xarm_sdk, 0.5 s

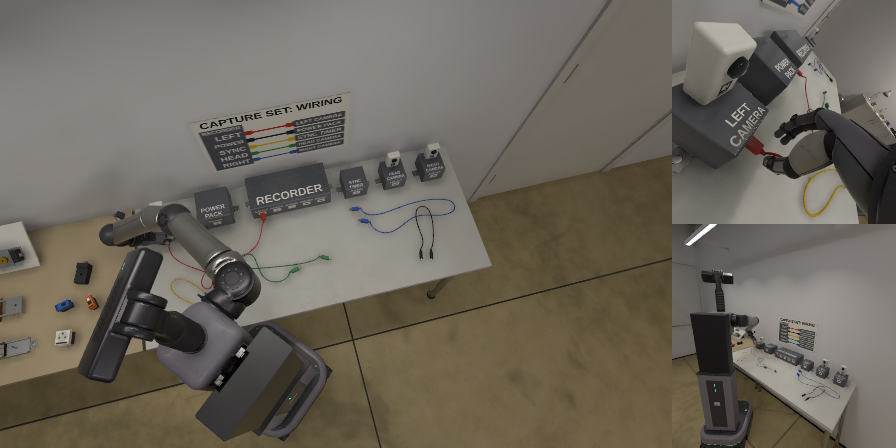R 505 -162 77, 5 -9 -99, -70 -71 3, 27, tips 13 20 105, 20 59 105, 6 59 105, -8 34 55. Base. Camera -272 -78 1514, 21 -31 -93, -81 -58 1
arm.set_servo_cartesian([504.7, -161.5, 77.2, 178.0, -5.7, -44.4])
arm.set_gripper_position(282)
arm.move_thumb(12.8, 19.6, 104.7)
arm.move_index(20.3, 59.0, 105.3)
arm.move_middle(5.6, 58.8, 104.8)
arm.move_ring(-8.2, 33.7, 55.3)
base.move(0.0, 0.0, 0.0)

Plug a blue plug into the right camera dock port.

arm.set_servo_cartesian([449.9, -115.3, 111.4, 178.4, -5.3, -44.5])
arm.set_gripper_position(285)
arm.move_thumb(12.6, 19.6, 104.7)
arm.move_index(20.2, 59.1, 105.3)
arm.move_middle(6.4, 58.9, 104.8)
arm.move_ring(-8.2, 33.7, 55.4)
base.move(-0.1, 0.0, 0.0)
